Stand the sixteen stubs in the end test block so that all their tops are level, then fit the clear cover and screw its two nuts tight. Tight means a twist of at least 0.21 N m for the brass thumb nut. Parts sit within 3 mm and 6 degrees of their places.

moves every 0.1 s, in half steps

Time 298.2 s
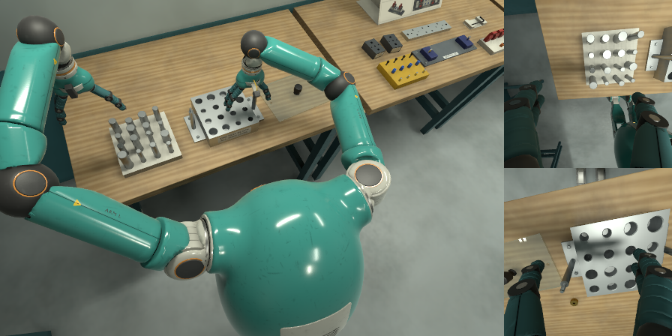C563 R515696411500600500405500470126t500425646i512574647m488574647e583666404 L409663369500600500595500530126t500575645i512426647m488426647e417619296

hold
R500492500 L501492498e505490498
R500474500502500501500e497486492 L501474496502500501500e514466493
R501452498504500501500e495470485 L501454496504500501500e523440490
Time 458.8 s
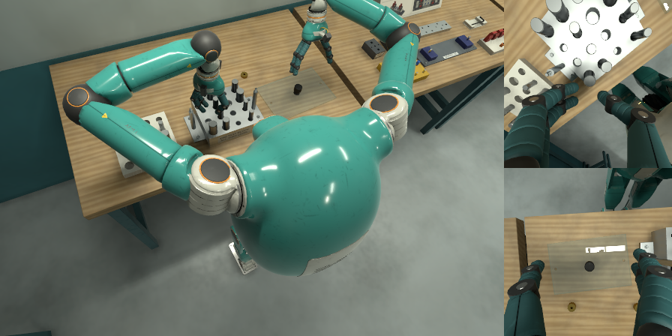C563 R570682442514594468409500459126t500425646i512574647m488574647e630644434 L482683390500600500594500465027t500523645i512478647m488478647e422635351

L399498469
L400504467i500499500e461490397
L402506468
L402510468
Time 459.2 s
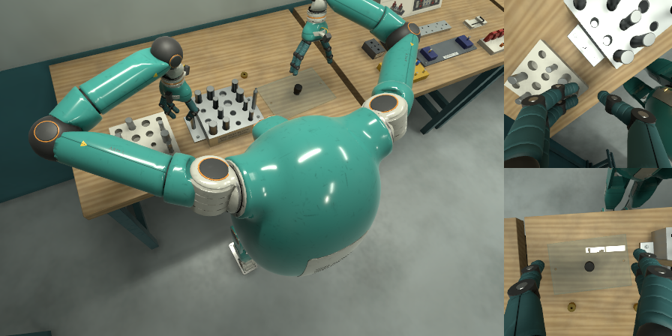C563 R570682442514594468409500459126t500425646i512574647m488574647e630644434 L460684383500600500594500465028t500523645i512478647m488478647e413633329

L399514469
L398516471
L399518469
L397522468
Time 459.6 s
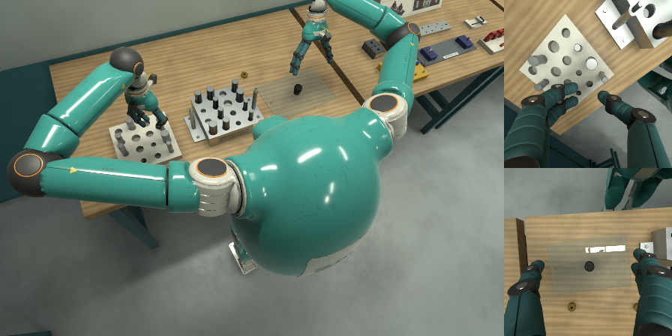C563 R570682442514594468409500459126t500425646i512574647m488574647e630644434 L440687378500600500594500465028t500523645i512478647m488478647e411632309

L399524469
L403526469
L417526473
L433526479
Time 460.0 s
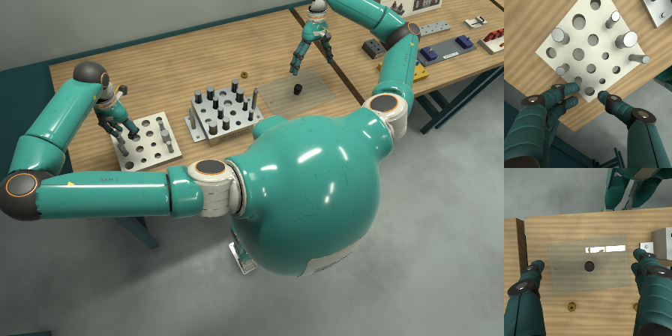C563 R570682442514594468409500459126t500425646i512574647m488574647e630644434 L420692371500600500594500465028t500523645i512478647m488478647e412630297

L455530485
L477536492
L490548496
L498556499
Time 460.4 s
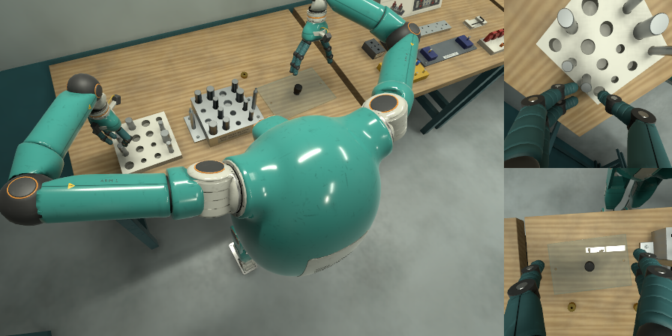C563 R570682442514594468409500459126t500425646i512574647m488574647e630644434 L413702369500600500594500465028t500523645i512478647m488478647e412631295

L503548499
L502530501
L502514501e500498504
hold
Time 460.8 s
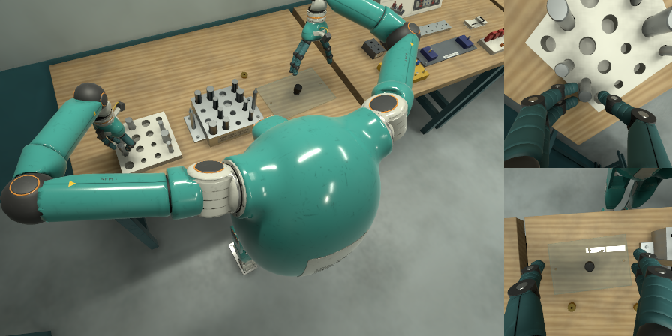C563 R570682442514594468409500459126t500425646i512574647m488574647e630644434 L413708369500600500594500465028t500523645i512478647m488478647e412633296

hold
hold
L500506500t500495500i500505500m500505500
L499512502
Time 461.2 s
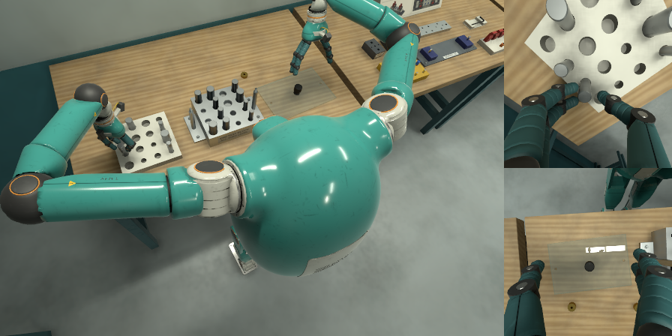C563 R570682442514594468409500459126t500425646i512574647m488574647e630644435 L413709369500600500594500465024t500521645i512479647m488480647e412633296

Li500505500m500505500
Lt500495500i500505500m500505500
L500500500t500495500i500505500m500505500
Li500505500m500506500
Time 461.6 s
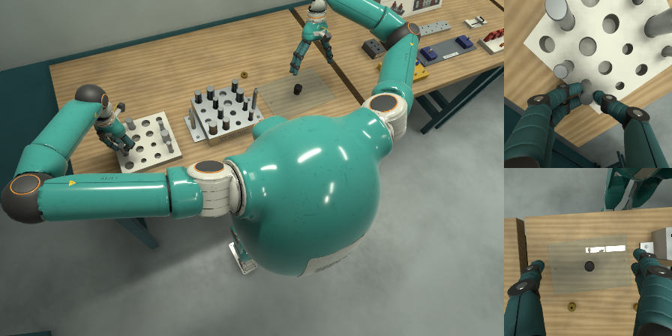C563 R570682442514594468409500459126t500425646i512574647m488574647e630644435 L413710369500600500594500465013t500516645i512485647m488485647e412633297

L500502500i500506500m500503500
Lt500497499i500503499m500503499
Lt500491496i500506497m500506497
Lt500486494i500509496m500510496
Lt500486494i500510496m500511496
Lm500511496
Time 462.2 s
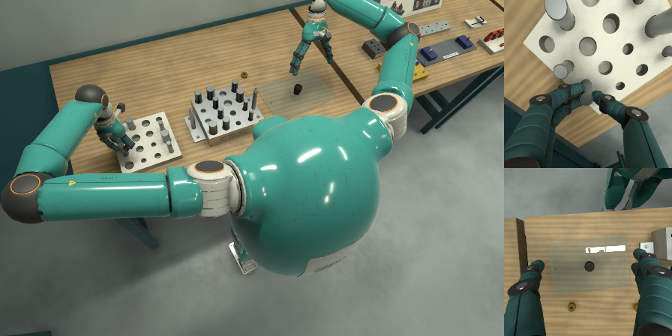C563 R570682442514594468409500459126t500425646i512574647m488574647e630644435 L413710369500600500594500465010t500514645i512487646m488486647e412633297

L500496500i500510496
L498474499
L497448501
L501422503
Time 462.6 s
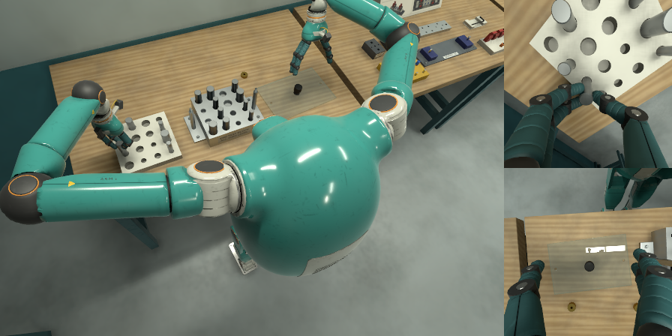C563 R570682442514594468409500459126t500425646i512574647m488574647e630644435 L413704369500600500594500465010t500514645i512487646m488486647e412631296

L510408506
L533410516
L558422528
L575436538
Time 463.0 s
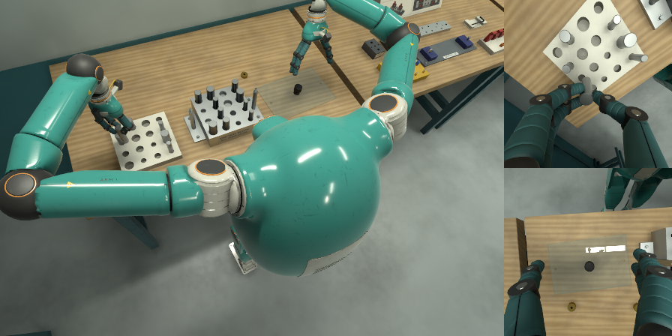C563 R570682442514594468409500459126t500425646i512574647m488574647e630644435 L420686373500600500594500465010t500514645i512487646m488486647e412628298

L586448543
L590462545e494504572
L593470545e499502580
L591476544e503504585
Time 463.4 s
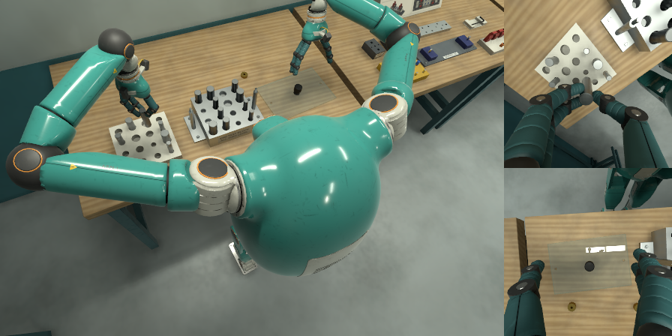C563 R570682442514594469409500459126t500425646i512574647m488574647e630644434 L439676382499600500594500465009t500514645i512487646m488487647e411629314

L590480545e508506588
L591484546e515504592
L591490546e522500592
L593500547
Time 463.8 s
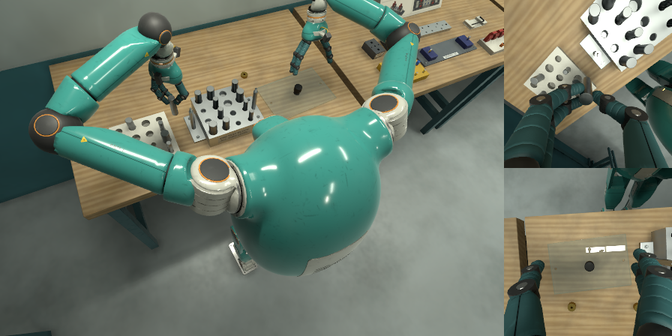C563 R570682442514594468409500459126t500425646i512574647m488574647e630644434 L459673392500600500594500465009t500514645i512487646m488487647e415630334

L595500548
L597504545
L600508544
L598516543
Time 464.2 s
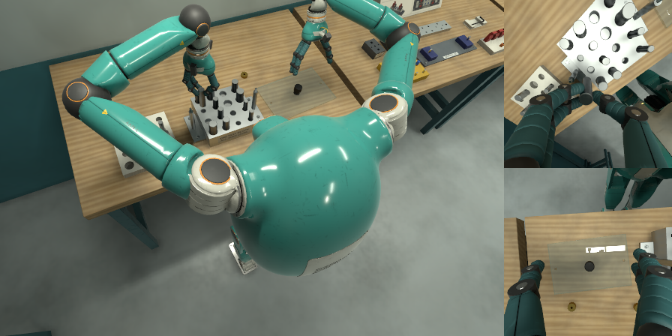C563 R570682442514594468409500459126t500425646i512574647m488574647e630644434 L481675402500600499594500465009t500514645i512487646m488487647e425631355

L593526545
L585540542
L575550536
L550556525
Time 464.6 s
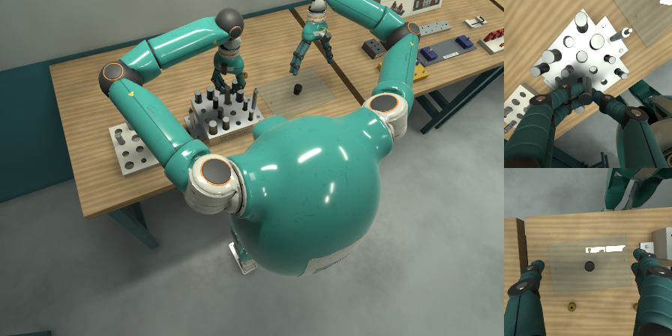C563 R570682442514594468409500459126t500425646i512574647m488574647e630644434 L500683410499600499594500465009t500514645i512487646m488487647e438635371

L528556515
L510542506
L502528501
L501514498
